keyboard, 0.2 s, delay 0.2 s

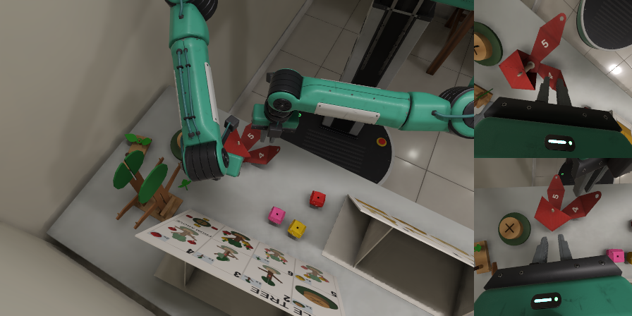R -24 765 385, 16 87 47, 95 0 -33, 22. L 89 785 460, -10 100 1, 99 10 -5, 15. Base. Camera 888, 1 89 45, 100 -1 0

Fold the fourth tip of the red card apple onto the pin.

L> d9 r16
